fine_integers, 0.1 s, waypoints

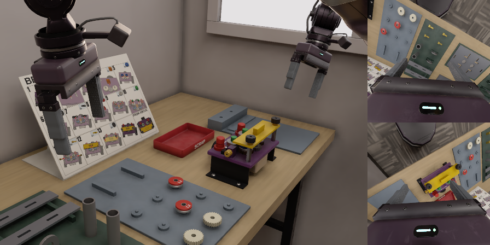R 383 -392 234, 8 36 -93, 35 86 36, 110. L 523 285 304, -4 -14 -99, -36 93 -11, 110. Base. Camera 85 652 541, 51 -77 -38, -82 -57 3
38281,-39234,23431,5782,30245,5803,11000,52308,28477,30394,5624,-30184,1968,11000,0,0,0

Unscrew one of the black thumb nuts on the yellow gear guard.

39545,-31351,21185,5022,30510,7529,11000,52305,28493,30391,5622,-30186,1976,11000,11,8,1
